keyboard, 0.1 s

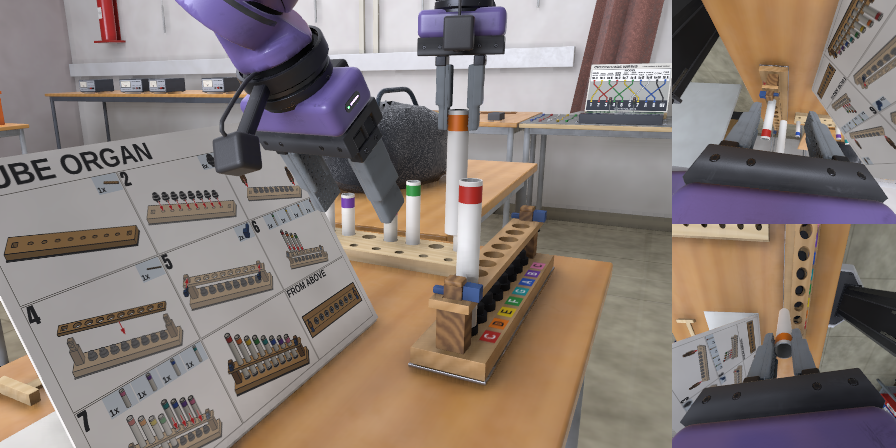R 145 66 692, 0 100 1, 95 1 -30, 23. L 14 114 498, 37 82 44, -77 0 64, 62. Base. Camera 330, -1 27 96, 100 2 0

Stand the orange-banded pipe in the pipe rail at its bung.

R> d4 f5 s7 x23
